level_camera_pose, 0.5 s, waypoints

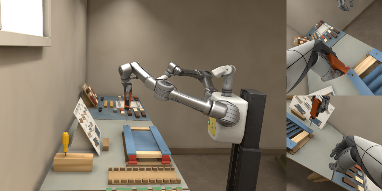R 152 338 2000, 0 100 0, -99 0 -13, 18, tips 16 34 134, 26 68 135, 7 68 135, -11 43 71. L -86 353 1741, 2 100 -5, -6 -4 -100, 36, tips 14 -24 134, 26 -75 135, 7 -76 135, -11 -73 131. Base. Camera 1475, 1 18 98, 100 -6 0
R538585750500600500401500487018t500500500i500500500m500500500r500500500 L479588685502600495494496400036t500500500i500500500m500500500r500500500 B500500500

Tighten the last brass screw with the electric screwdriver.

Rt500500501i500501500 L480591684502600496495497400021t500459485i497523493m499513496r501506499
